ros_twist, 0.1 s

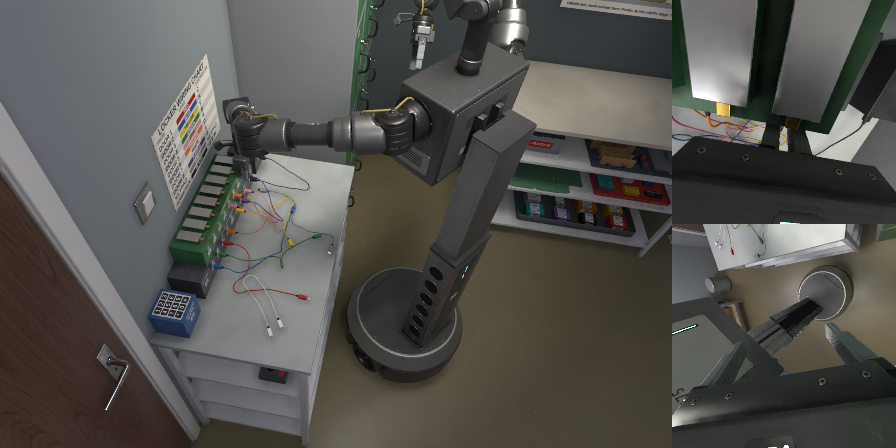R 318 -140 480, -34 43 -83, 59 -59 -55, 110. L 566 424 141, 3 2 -100, 60 -80 0, 11. Base. Camera -507 1051 1348, 44 -46 -77, -68 -73 5

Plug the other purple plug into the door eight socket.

right_twist: {linear: {x: 0.000, y: 0.000, z: 0.000}, angular: {x: 0.00, y: 0.00, z: 0.00}}
right_gripper: {position: 0.110}
left_twist: {linear: {x: 0.000, y: 0.000, z: 0.000}, angular: {x: 0.00, y: 0.00, z: 0.00}}
left_gripper: {position: 0.000}
cmd_vel: {linear: {x: 0.000, y: 0.000}, angular: {z: 0.00}}
